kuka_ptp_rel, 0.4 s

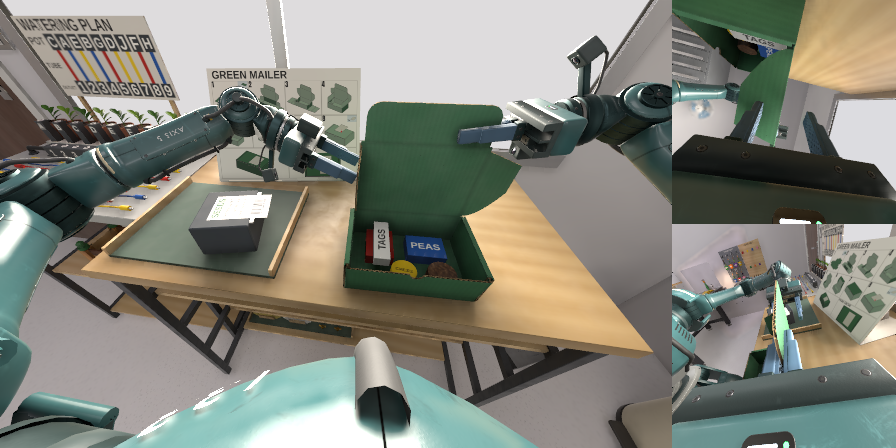R joints 67 51 -45 89 141 -70 123, 491 -141 233, -2 98 -18, 100 2 -2, 2. L joints 82 45 -72 94 -47 55 -52, 491 37 163, -1 -91 -41, 100 0 -2, 57. Torso joints 257. Base. Head 8 43. Camera 111 12 371, 72 10 -68, 14 -99 0

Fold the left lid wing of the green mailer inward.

R: PTP_REL {A1 -0.10, A2 0.11, A3 0.06, A4 0.24, A5 -0.09, A6 0.30, A7 -0.06}
R: GRIP(0.4)
L: PTP_REL {A1 0.60, A2 -3.10, A3 -1.04, A4 1.11, A5 -2.04, A6 -3.21, A7 3.20}
L: GRIP(29.7)
